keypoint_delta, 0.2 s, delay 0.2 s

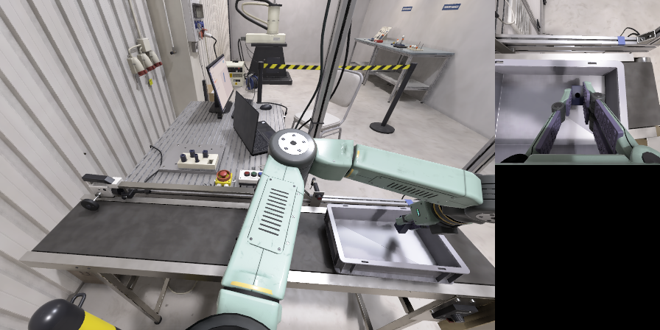R 473 475 323, 15 89 42, 99 -10 -13, 17. Base. Camera 580, 0 63 78, 100 0 0

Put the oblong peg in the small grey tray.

R503534499510500499493501501 B500500500
